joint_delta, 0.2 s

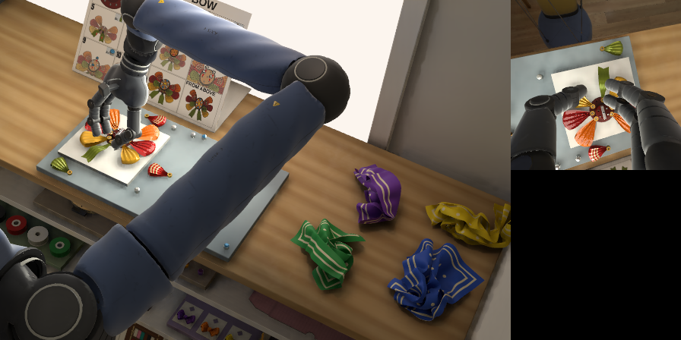R joints 108 20 -101 104 -71 34 105, 633 82 89, -31 18 -94, 29 95 8, 29, tips 0 -27 177, 15 25 178, -15 25 178. Torso joints 555. Camera -436 -730 1416, 63 27 -73, 47 -88 8

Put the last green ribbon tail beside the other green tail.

R521496474489501521392501t500500500i500501500m500501500 T499
